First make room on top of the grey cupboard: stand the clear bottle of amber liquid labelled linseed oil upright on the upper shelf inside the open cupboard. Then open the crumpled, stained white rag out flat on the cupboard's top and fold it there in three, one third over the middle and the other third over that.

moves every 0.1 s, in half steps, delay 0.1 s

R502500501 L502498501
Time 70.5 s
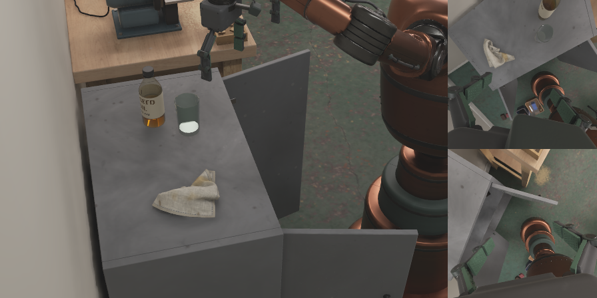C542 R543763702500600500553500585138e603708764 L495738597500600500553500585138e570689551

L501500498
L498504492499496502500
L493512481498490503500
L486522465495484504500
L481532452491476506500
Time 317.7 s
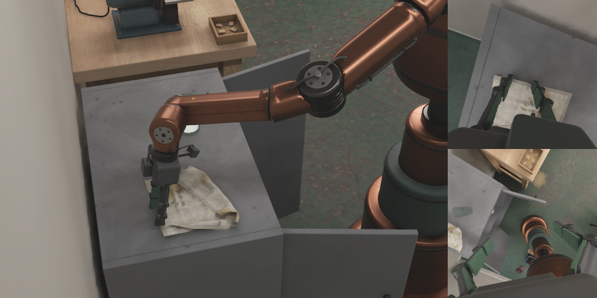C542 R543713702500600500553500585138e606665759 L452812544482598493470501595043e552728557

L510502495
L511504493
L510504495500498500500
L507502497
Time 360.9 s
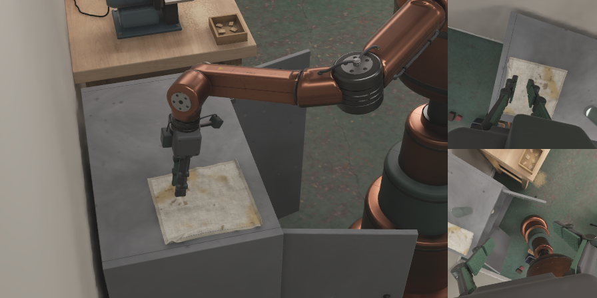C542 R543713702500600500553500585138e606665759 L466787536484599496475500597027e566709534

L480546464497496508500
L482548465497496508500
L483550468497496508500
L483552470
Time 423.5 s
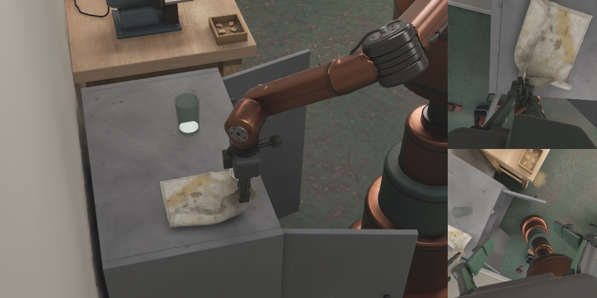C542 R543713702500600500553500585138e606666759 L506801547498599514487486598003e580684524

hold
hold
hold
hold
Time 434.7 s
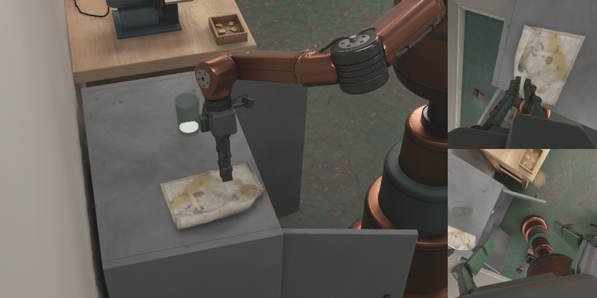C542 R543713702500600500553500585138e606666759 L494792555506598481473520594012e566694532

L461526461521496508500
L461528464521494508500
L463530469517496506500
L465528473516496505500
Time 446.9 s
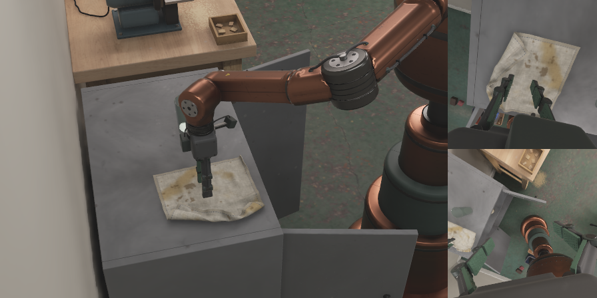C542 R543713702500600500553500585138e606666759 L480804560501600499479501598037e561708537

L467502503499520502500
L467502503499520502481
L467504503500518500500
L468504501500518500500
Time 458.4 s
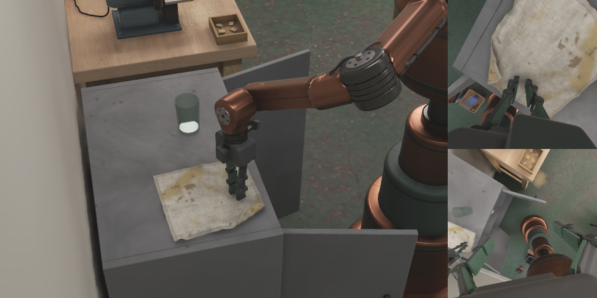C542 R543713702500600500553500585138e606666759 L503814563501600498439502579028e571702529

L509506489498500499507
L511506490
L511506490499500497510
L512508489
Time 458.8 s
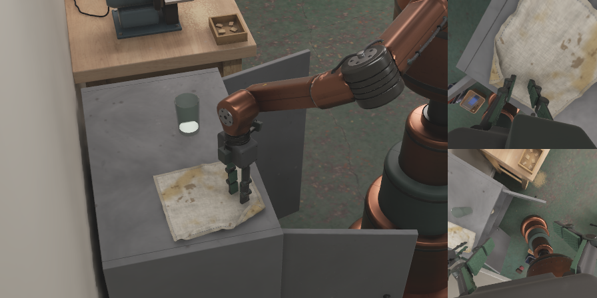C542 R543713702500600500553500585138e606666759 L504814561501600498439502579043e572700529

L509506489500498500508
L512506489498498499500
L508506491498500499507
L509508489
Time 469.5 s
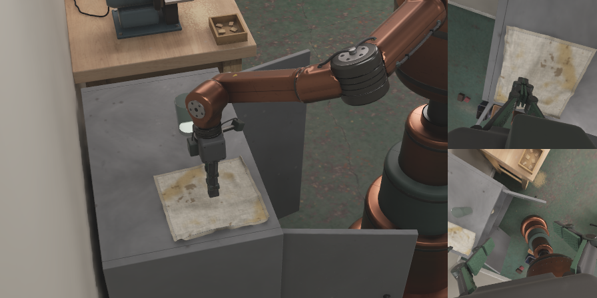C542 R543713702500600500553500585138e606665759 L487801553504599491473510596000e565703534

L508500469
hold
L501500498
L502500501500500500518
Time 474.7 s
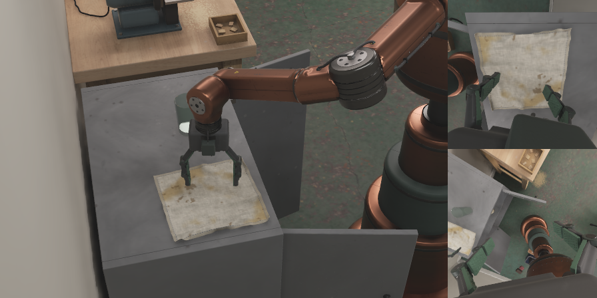C542 R543713702500600500553500585138e606666759 L486804561501600500400501497110e565706534

L502540508499466502500
L500546504499472502500
L500546504500480500500
L499540502502488501500
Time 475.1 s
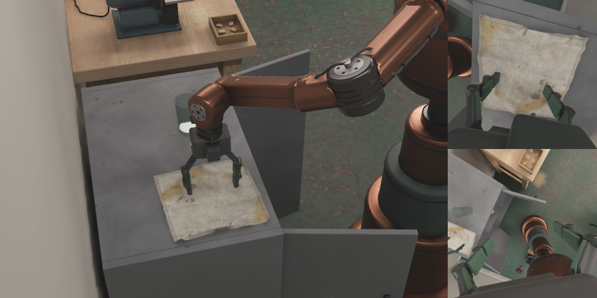C542 R543713702500600500553500585138e606666759 L487811562500600500403500477110e565712535

L502526501
L503514499499498502500
hold
L502500501
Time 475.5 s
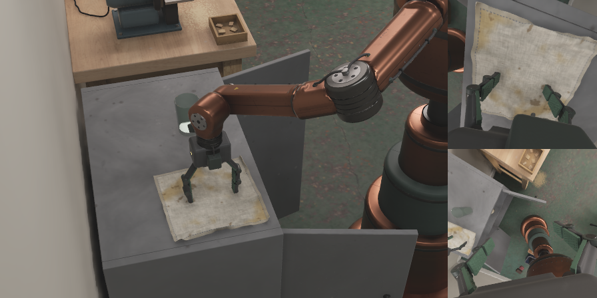C542 R543713702500600500553500585138e606666759 L486816563500600500404500473110e565715536

hold
hold
L500500500
L502502501
L502504501
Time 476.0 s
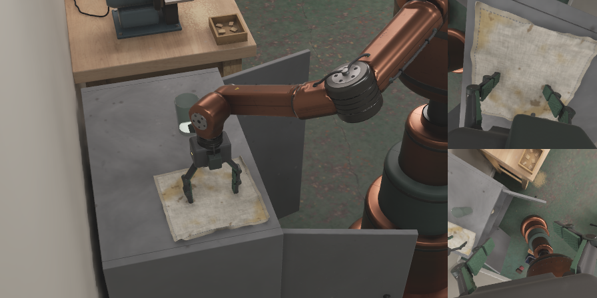C542 R543713702500600500553500585138e606666759 L486816563500600500404500473110e565715536

L502504501
L502506501
hold
L502504501
hold
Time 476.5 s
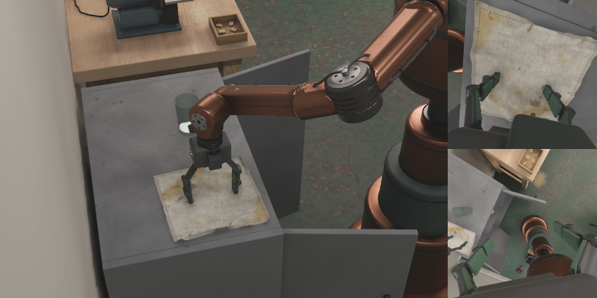C542 R543713702500600500553500585138e606666759 L486816563500600500404500473110e565715536

L504504500
L506504502
L512504503
L517504503
L523504505500502500500
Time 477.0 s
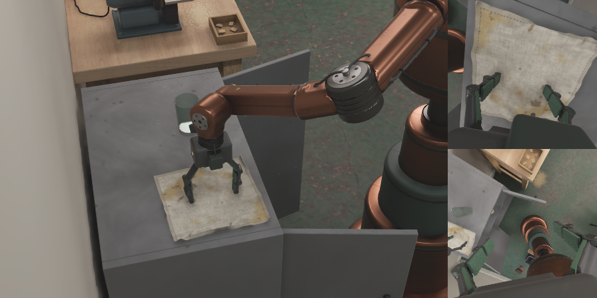C542 R543713702500600500553500585138e606666759 L488816563500600499404500473110e566715535

L527504505
L529504507
L529504507501502498500
L529504507
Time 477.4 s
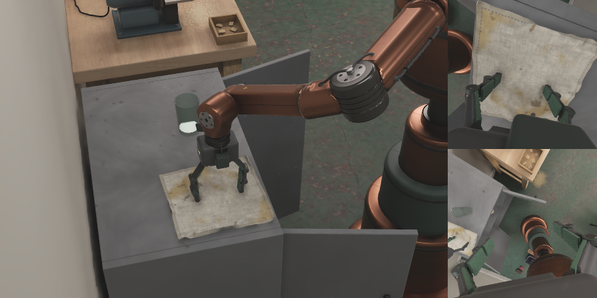C542 R543713702500600500553500585138e606666759 L492816564499600500403499474110e568712533

L529504507501504498500
L529504507
L527504505
L521504504
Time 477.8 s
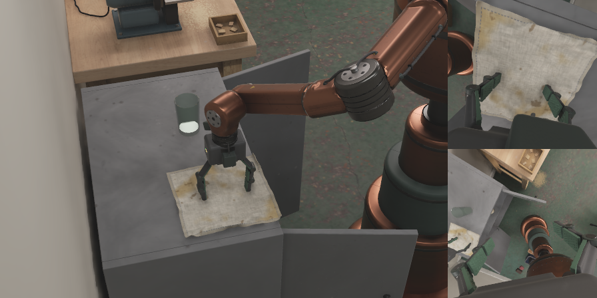C542 R543713702500600500553500585138e606666759 L496816565499600500403499476110e570710531

L517504503
L511504502
hold
hold
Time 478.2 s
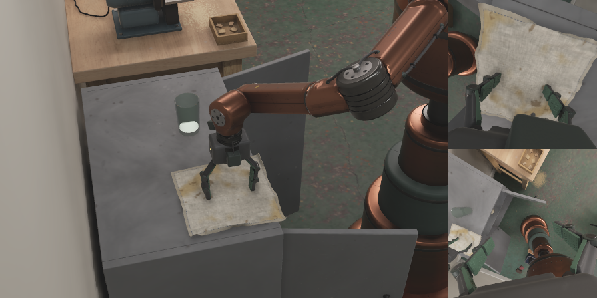C542 R543713702500600500553500585138e606666759 L498816566500600500403500476110e570709531

L504504500500502500500
hold
hold
hold
L503496499
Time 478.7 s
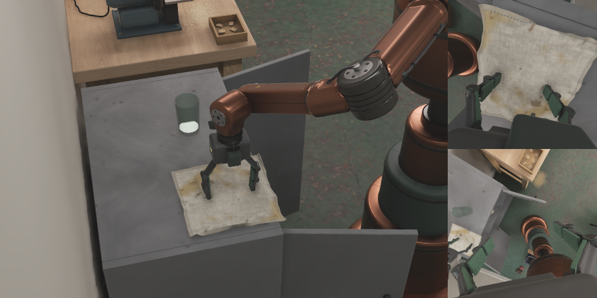C542 R543713702500600500553500585138e606666759 L498816566499600500403499477110e570709531

L504486500
L506472502
L506460502500500504492
L513460501497500512494
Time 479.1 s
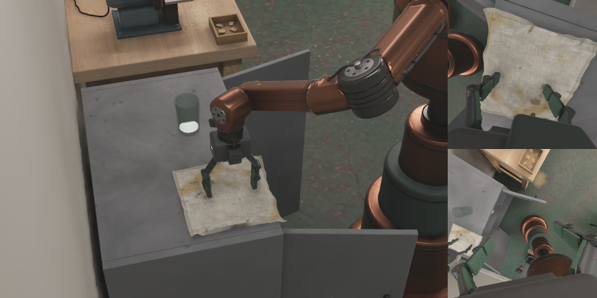C542 R543713702500600500553500585138e606666759 L499813566499600500403499477110e571705530

L521464504494500520484
L530472505494500525500
L537474509495500527475
L544480513496502526500e537456479
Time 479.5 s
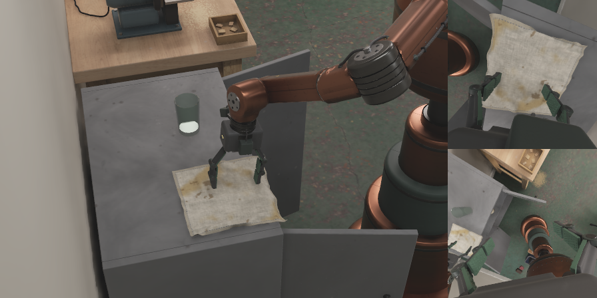C542 R543713702500600500553500585138e606666759 L503807566485599496404484477096e575693526

L548484518497502524479e573532459
L548486514496502526500e607598447
L549486505495500527487e626628450
L547486501492498528500e626626466
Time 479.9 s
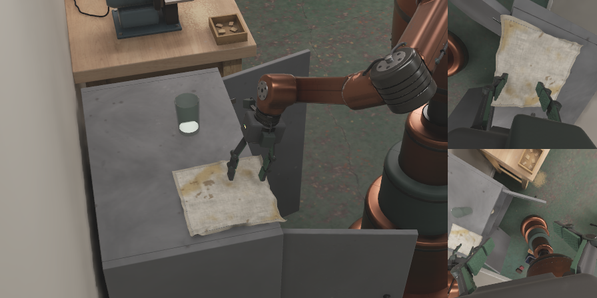C542 R543713702500600499553500585138e606666759 L512804569470595494407469479068e591703519

L544488505492498528487e615614483
L542494508492498528500e606606496
L541500510493500526492e602598503
L540502509495500527500e603596513
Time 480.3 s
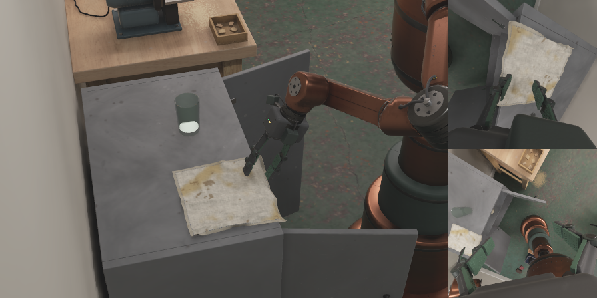C542 R543713702500600499553500585138e606666759 L519802570455588489414453480049e610721517

L540506509495500527500e608598524
L541510507493498529500e617600536
L541512507492498528500e621598548
L542516508492500528500e626592559
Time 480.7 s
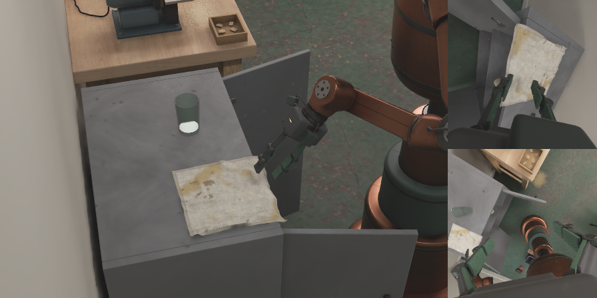C542 R543713702500600500553500585138e606666759 L526803572440579486423439481050e630737522

L541520510493500526500e630586571
L538524507495500527500e630580582
L533524507495500527500e628572593
L529526507492500528500e622564603
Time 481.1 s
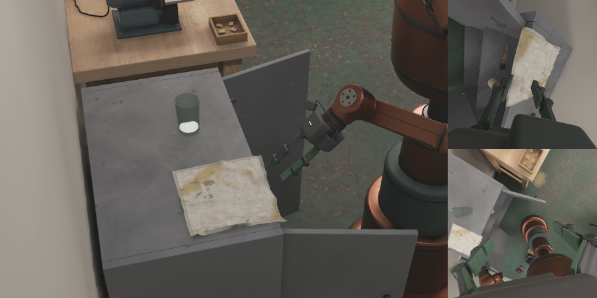C542 R543713702500600500553500585138e606666759 L533807573427566483436425484050e652751535

L522526507492500528500e613558614
L514528504492500528500e600554622
L503530502495500527500e585554632
L489536498495500527500e564558642
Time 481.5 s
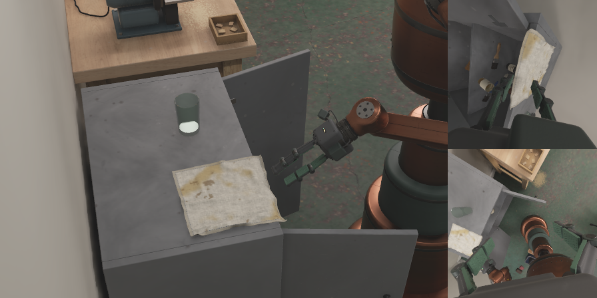C542 R543713702500600500553500585138e606666759 L535811574418554480447416488050e670761555

L474540496495500527500e539562652
L467540493495500518500e510556627
L462534493e485544587
L465520492
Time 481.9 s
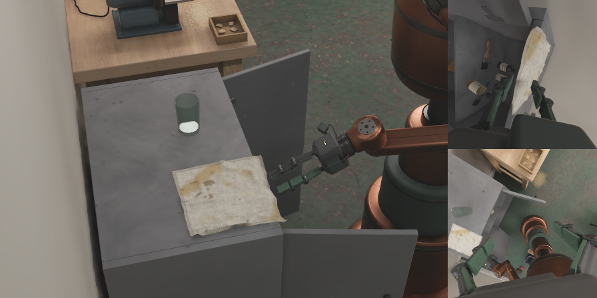C542 R543713702500600500553500585138e606666759 L530818573412543479458410490050e673771577

L471512493e476520523
L484504495
hold
hold
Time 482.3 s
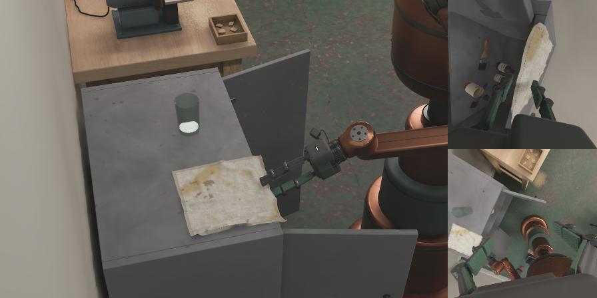C542 R543713702500600500553500585138e606665759 L526819572412543479458410490050e670774580

hold
L500500500
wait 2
L500500500
hold
L500502500
hold
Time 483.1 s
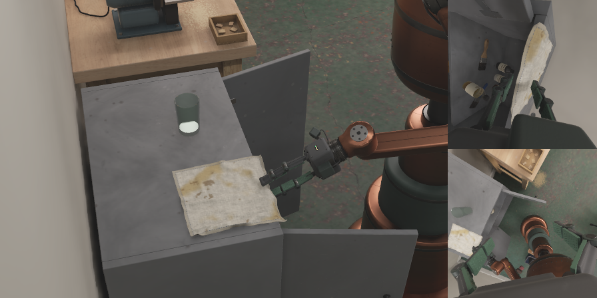C542 R543713702500600500553500585138e606665759 L526820572412543479458410490050e670774580

hold
hold
L497496501499500502500
L494492498e498506518
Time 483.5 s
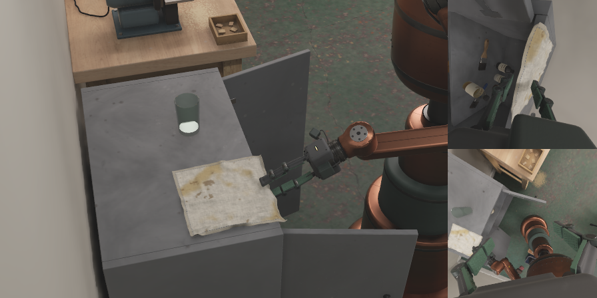C542 R543713702500600500553500585138e606665759 L526820572412543479458410490050e670774581

L492490497
L492488497501500503494e498506515
L497488501e501504513
L503488502500500500488e505502518
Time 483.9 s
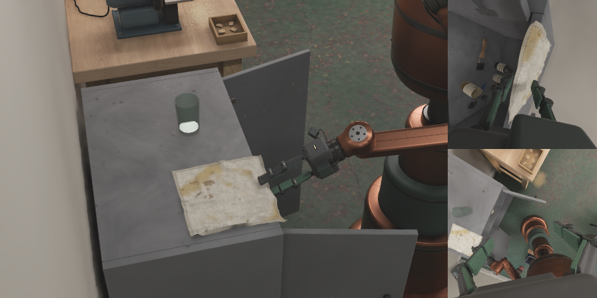C542 R543713702500600500553500585138e606666759 L525818571412542479459409490043e669775583

L509486501
L512486500500498500495e512496515
L511484502501498498500e512496507
L508486503502500497494
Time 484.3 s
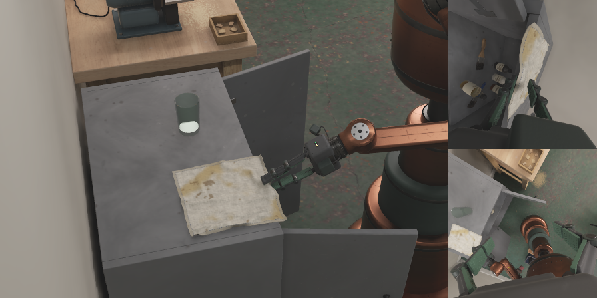C542 R543713702500600500553500585138e606665759 L526816572412542478459409490032e671774585

L500486500502500494500
L494488498501500491495
L488492497502500489500
L489496498502500489500
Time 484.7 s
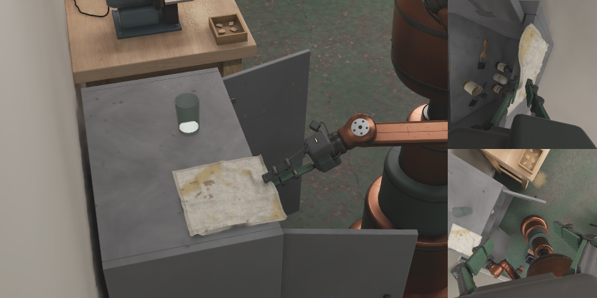C542 R543713702500600500553500585138e606666759 L526813572414546479455411489021e669773579

L492498497503500492500
L497498501
hold
hold
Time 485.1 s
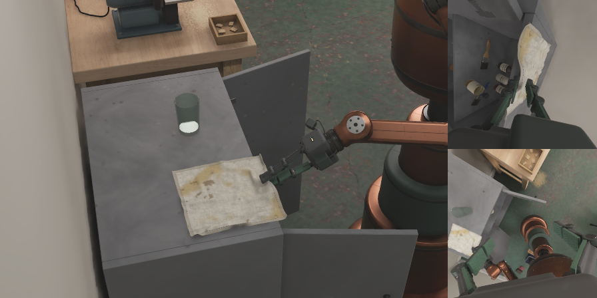C542 R543713702500600500553500585138e606666759 L525813571416550480452413488021e667773574

hold
L497498498501500487500
L492498497505500473500
L489496498509500460500
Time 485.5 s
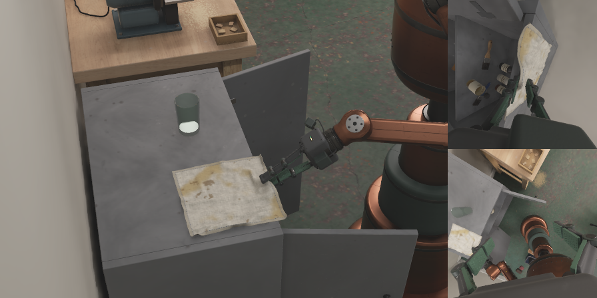C542 R543713702500600500553500585138e606666759 L524813571419555480447416487021e664772568

L491500499511500457493
L493498500509500456500
L494498501510500459488
L499498502507500471500
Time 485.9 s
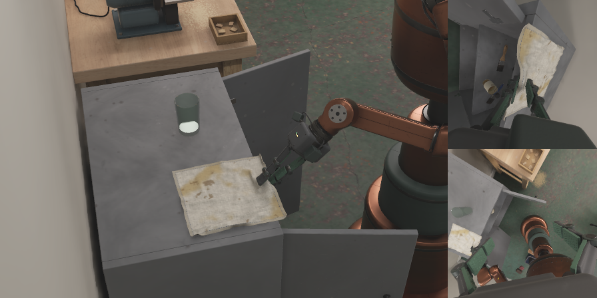C542 R543713702500600500553500585138e606666759 L522813571435575484428433483021e649770554

L503504502502500485479e472492477
L508504503
L508504503
L508504503
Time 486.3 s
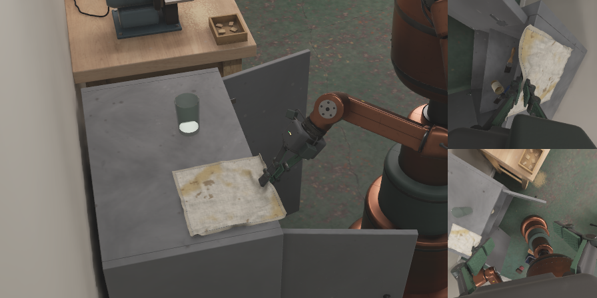C542 R543713702500600500553500585138e606665759 L523813571440579485423438482007e646769551

hold
hold
hold
hold
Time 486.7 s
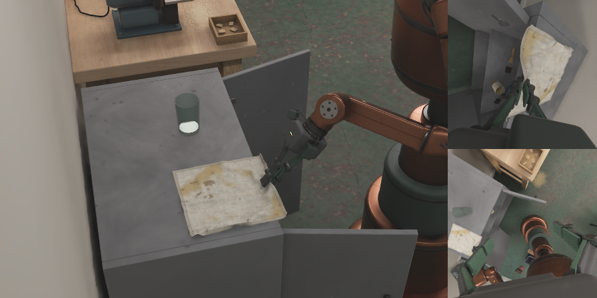C542 R543713702500600500553500585138e606665759 L524814571440579485423439482005e646769552

hold
hold
hold
hold
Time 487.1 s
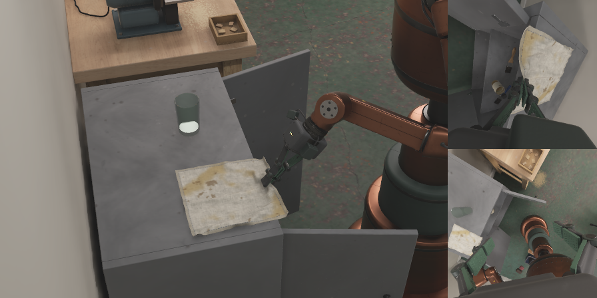C542 R543713702500600500553500585138e606665759 L524814571441579485423439482005e646769552

hold
hold
hold
L503498499502500497500
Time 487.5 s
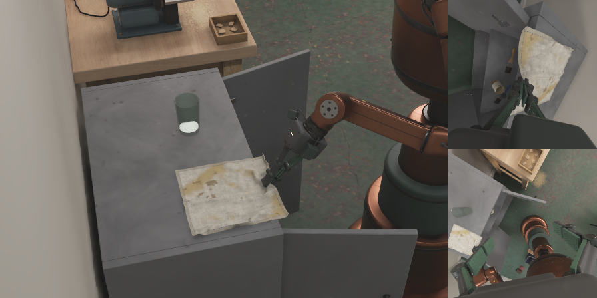C542 R543713702500600500553500585138e606665759 L524814571440579485423438482006e646769552

L503496499503500492500
L503488499504500486500
L502484501505500482500
L500482500506500475500
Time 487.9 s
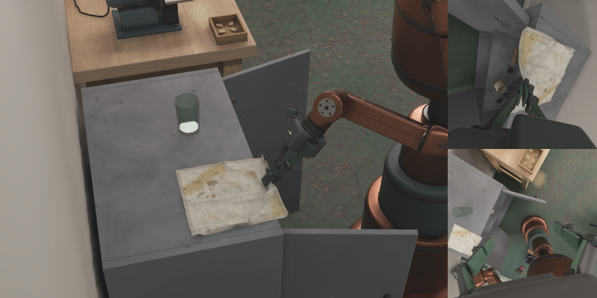C542 R543713702500600500553500585138e606665759 L524812571447584487418446480004e642768549

L501480498507500471500
L498476499508500469500
L499476497508500469500
L497476498508500469500e422484477
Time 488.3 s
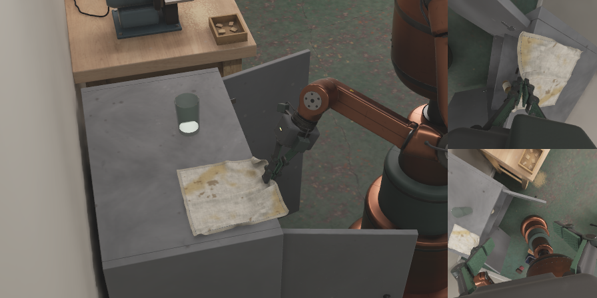C542 R543713702500600500553500585138e606665759 L524809571461592490411460478003e631766545

L494478498508500469500
L488476497507500467500
L482476495509500468500
L474472496508500469500e403466481
